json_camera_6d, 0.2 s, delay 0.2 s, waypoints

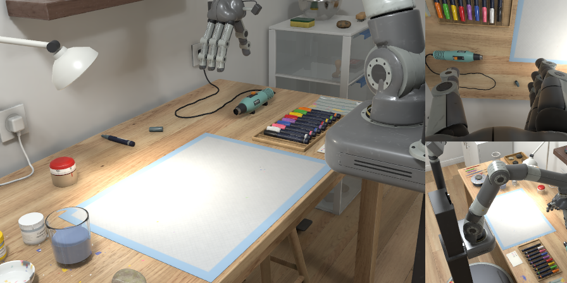R 49 -248 1492, 4 92 40, -58 35 -74, 152, tips 0 -92 176, 30 90 178, 0 90 178, -30 90 178. Camera 1344, -4 -92 -40
{"arm": {"position": [0.049, -0.248, 1.492], "rotation": [0.817, 0.197, -0.543, -0.576, 0.348, -0.740], "gripper": 0.152, "thumb": [0.000, -0.092, 0.176], "index": [0.030, 0.090, 0.178], "middle": [0.000, 0.090, 0.178], "ring": [-0.030, 0.090, 0.178]}}

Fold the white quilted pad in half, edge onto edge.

{"arm": {"position": [0.054, -0.236, 1.484], "rotation": [0.817, 0.197, -0.543, -0.576, 0.348, -0.740], "gripper": 0.137, "thumb": [0.000, -0.080, 0.176], "index": [0.030, 0.078, 0.178], "middle": [0.000, 0.078, 0.178], "ring": [-0.030, 0.078, 0.178]}}
